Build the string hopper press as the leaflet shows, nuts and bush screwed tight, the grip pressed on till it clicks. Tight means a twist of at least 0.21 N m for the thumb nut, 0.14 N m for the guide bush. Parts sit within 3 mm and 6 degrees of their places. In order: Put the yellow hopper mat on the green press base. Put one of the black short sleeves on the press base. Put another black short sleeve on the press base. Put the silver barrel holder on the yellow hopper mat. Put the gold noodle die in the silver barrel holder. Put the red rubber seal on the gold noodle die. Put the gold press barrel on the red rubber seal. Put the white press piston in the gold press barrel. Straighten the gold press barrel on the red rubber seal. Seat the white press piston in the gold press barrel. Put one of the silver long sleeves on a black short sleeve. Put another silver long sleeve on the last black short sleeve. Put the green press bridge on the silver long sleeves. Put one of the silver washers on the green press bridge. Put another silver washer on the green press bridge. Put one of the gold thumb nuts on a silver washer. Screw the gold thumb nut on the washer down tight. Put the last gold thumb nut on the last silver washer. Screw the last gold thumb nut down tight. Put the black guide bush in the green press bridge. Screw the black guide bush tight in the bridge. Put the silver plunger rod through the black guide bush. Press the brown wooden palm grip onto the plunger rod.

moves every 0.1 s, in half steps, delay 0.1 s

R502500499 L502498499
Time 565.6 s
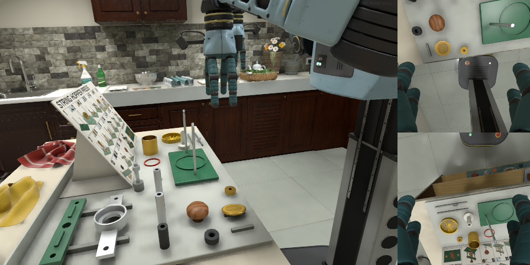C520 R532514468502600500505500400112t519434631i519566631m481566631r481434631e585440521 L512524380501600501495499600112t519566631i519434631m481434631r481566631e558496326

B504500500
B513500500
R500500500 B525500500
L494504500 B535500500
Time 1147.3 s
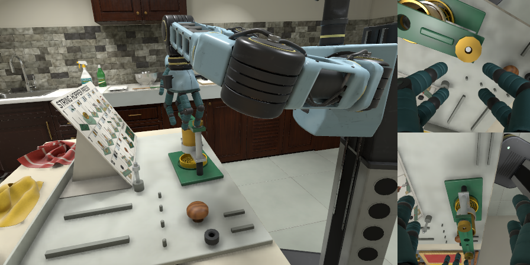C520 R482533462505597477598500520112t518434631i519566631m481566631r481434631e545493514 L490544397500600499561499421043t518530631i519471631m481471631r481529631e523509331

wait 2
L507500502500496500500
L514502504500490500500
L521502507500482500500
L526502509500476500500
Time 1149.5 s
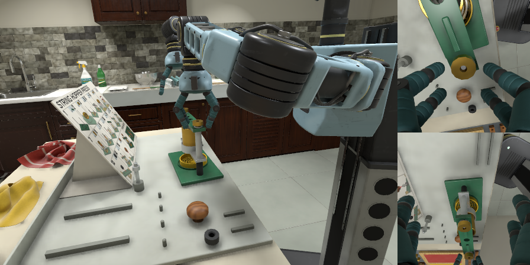C520 R482533462505597477598500520112t518434631i519566631m481566631r481434631e545493514 L498544397501600499600499498045t518531631i519470631m481470631r481531631e525508328

L509498502500458500500
L509498502500458500500
L509498504500458500500
L509500504500460500500
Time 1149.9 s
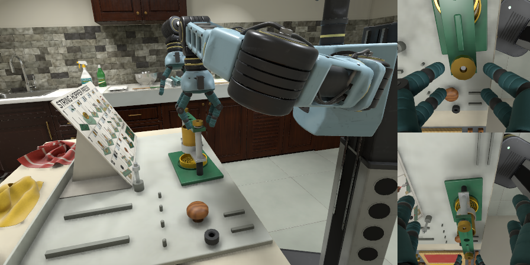C520 R482533462505597477598500520112t518434631i519566631m481566631r481434631e545493514 L499544398501600499597499523045t518530631i519470631m481470631r481530631e526507328

L509500504500460500500
L507502504500460500500
L507500502500462500500
L507500502500468500500
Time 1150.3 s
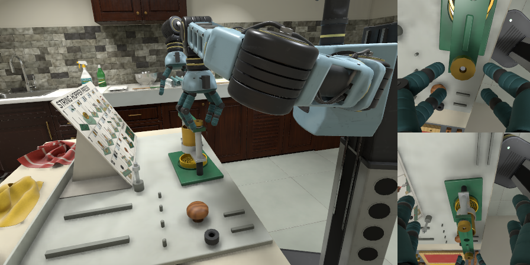C520 R482533462505597477598500520112t518434631i519566631m481566631r481434631e545493514 L500544398501600500589499545045t518530631i519470631m481470631r481530631e526507328

L507500502500476500500
L505500503500482500500
hold
hold
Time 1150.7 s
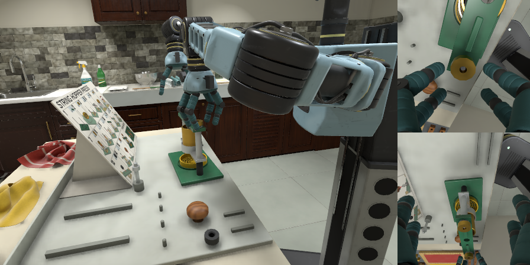C520 R482533462505597477598500520112t518434631i519566631m481566631r481434631e545493514 L501545398502600500580499560045t518530631i519470631m481470631r481530631e526507328

hold
hold
L502500499t500495500i500505500m500505500r500495500
L501502498
Lt500495500i500505500
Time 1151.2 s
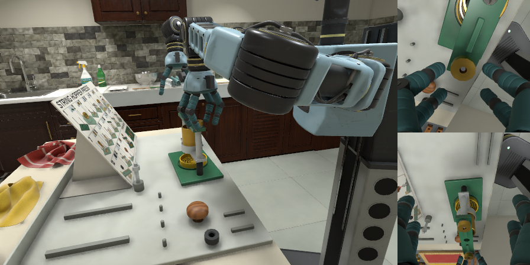C520 R482533462505597477598500520112t518434631i519566631m481566631r481434631e545493514 L501545398502600500579499561040t518528631i519472631m481472631r481529631e526507328

Lt500494500i500505500m500505500r500495500
Lt500494500i500505500m500505500r500495500
L504500501t500494500i500505500
Lt500494500i500505500m500505500r500495500
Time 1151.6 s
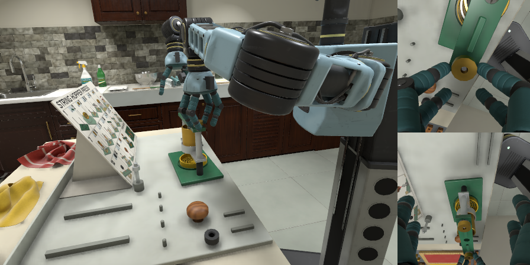C520 R482533462505597477598500520112t518434631i519566631m481566631r481434631e545493514 L501545398502600500579499561027t518521632i519478631m481478631r481523631e526507328

Lt500500499i500505500m500504500r500496500
Li500500499m500504500r500496500
Li500500499m500504500r500496500
Lm500504500r500496500
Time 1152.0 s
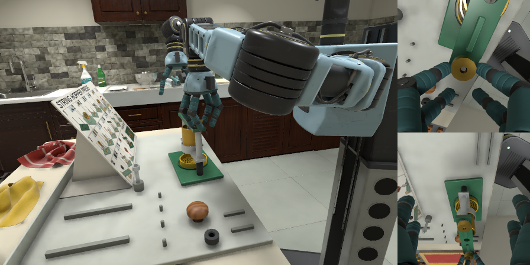C520 R482533462505597477598500520112t518434631i519566631m481566631r481434631e545493514 L501545398502600500579499561027t518521631i519478631m481482631r481518631e526507328

Lm500504500r500496500
Lt500501500m500504500r500496500
Lm500504500r500496500
Li500499500m500504500r500496500
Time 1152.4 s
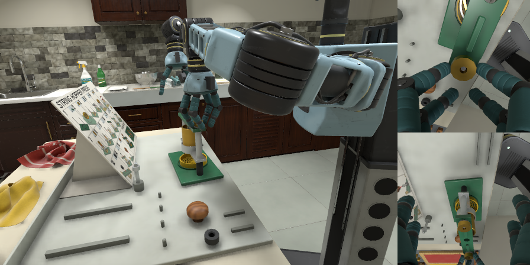C520 R482533462505597477598500520112t518434631i519566631m481566631r481434631e545493514 L501545398502600500579499561028t518522631i519478631m481487631r481513631e526507328

Lm500504500r500496500
Lm500504500r500496500
Lm500504500r500496500
Lt500497499i500506499m500505498r500495498
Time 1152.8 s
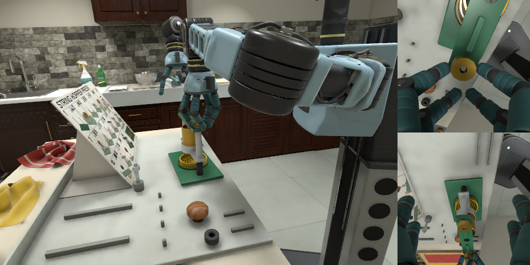C520 R482533462505597477598500520112t518434631i519566631m481566631r481434631e545493514 L501545398502600500579499561029t518522631i519477631m481491631r481510631e526507328

Lt500488497i500519494m500516492r500484492
Lt500496500i500504500m500504500r500496500
Lt500498500i500506499m500504499r500496499
Lt500490496i500518493m500515492r500485492
Lt500482492i500529486m500526483r500474483
Lt500481492i500531485m500527482r500473482
Li500531485m500527482r500473482
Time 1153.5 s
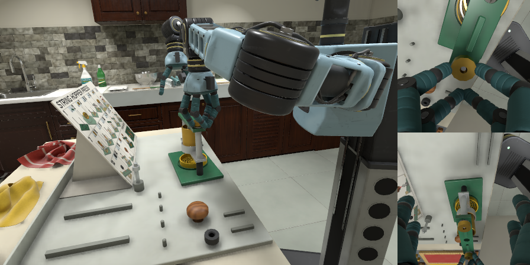C520 R482533462505597477598500520112t518434631i519566631m481566631r481434631e545493514 L501545398502600500580499561022t518519630i519481630m481495630r481505630e526507328

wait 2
L502498499501504502500
L500498500501510502500
L499498498500516500500
L499498498500518500500
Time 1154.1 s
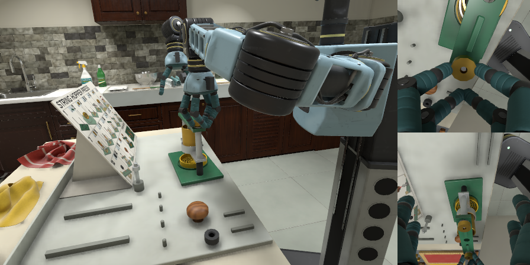C520 R482533462505597477598500520112t518434631i519566631m481566631r481434631e545493514 L501545398501600500582499558022t518519630i519481630m481495630r481505630e526507327

L499498498500518500500
L500498500500518500500
L500498500500518500500e501494502
L500498500500518500500
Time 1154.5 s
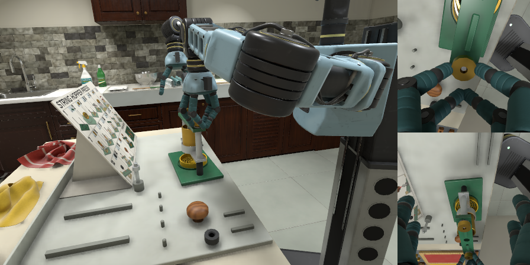C520 R482533462505597477598500520112t518434631i519566631m481566631r481434631e545493514 L500545398501600500587499549021t519519630i519481630m481495630r481505630e526508327

L500498500500518500500
L500498500500518500500
L500498500500514500500
L502498499500512500500
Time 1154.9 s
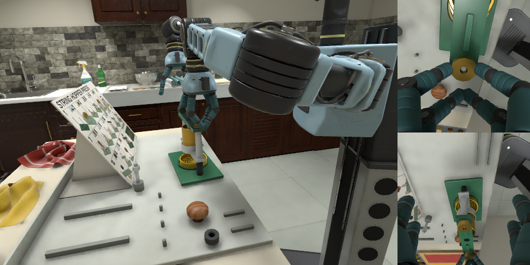C520 R482533462505597477598500520112t518434631i519566631m481566631r481434631e545493514 L500545398501600499592499540021t519519630i519481630m481495630r481505630e526507328

hold
L502498499501508502500
L502498499501508502500
L502498499500508500500
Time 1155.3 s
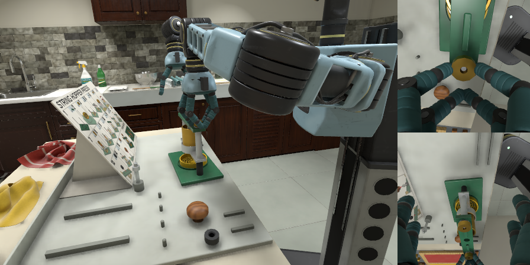C520 R482533462505597477598500520112t518434631i519566631m481566631r481434631e545493514 L500545398501600499593499536021t519519630i519481630m481495630r481505630e526507327

L502498499500508500500
hold
L502498501500508500500
hold
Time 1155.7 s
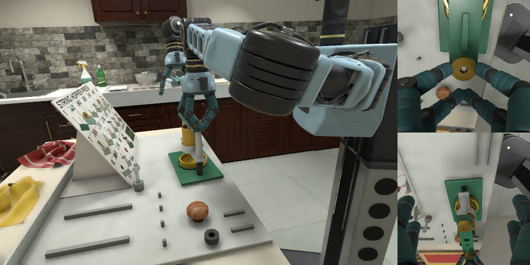C520 R482533462505597477598500520112t518434631i519566631m481566631r481434631e545493514 L500545397501600499594499533021t519519630i519481630m481495630r481505630e526507327

L502498501500500500500
hold
hold
hold
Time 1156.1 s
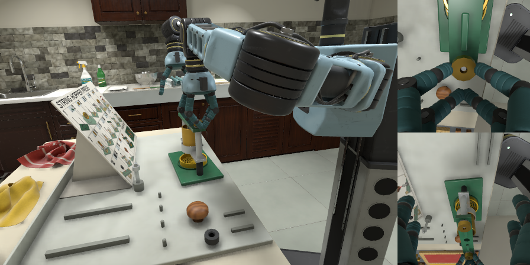C520 R482533462505597477598500520112t518434631i519566631m481566631r481434631e545493514 L500545397501600499594499533021t519519630i519481630m481495630r481505630e526507328

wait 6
Li501530485
Li501530485
Li501530485
Li501530485
Li502530485
Li502530485
Li502530485
Li502530485
Li502530485
Li502530485
Li502530485
L502498499500504500500t499479491i502533482m500530479r500470479
L502498499500508500500i502534482
L500498500500512500500i502534481m500530478r500470478
L499500498500516500500i502534481
L500500500500516500500i502534481
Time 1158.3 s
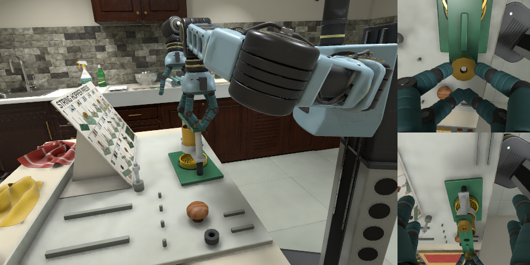C520 R482533462505597477598500520112t518434631i519566631m481566631r481434631e545493514 L500545397501600499595499531021t519519630i519481630m481495630r481505630e526507328

L500498500500516500500i502534481
L500498500500514500500i502534481
L502498499500512500500i502534481
L502498499501510502500i502534481
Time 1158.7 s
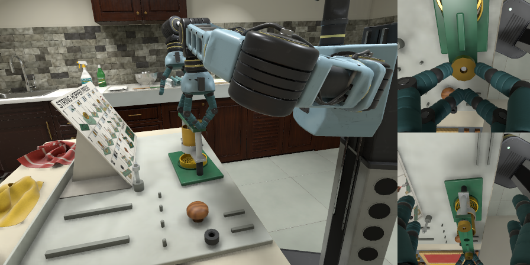C520 R482533462505597477598500520112t518434631i519566631m481566631r481434631e545493514 L499545397501600499598499522021t519519630i519481630m481495630r481505630e526508328

L502498499501508502500i502534481
L502498501500498500500i503534481
Li503534481
Li503534481
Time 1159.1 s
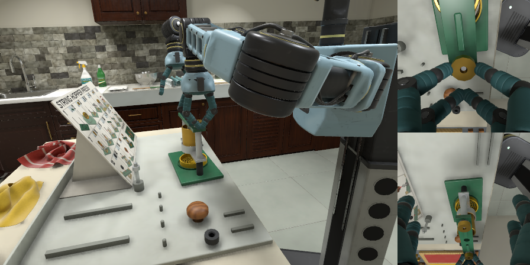C520 R482533462505597477598500520112t518434631i519566631m481566631r481434631e545493514 L499545397501600499598499520021t519519630i519481630m481495630r481505630e526508327

L502498499500502500500i503534481
Li503534481
Li503534481
Li503534481
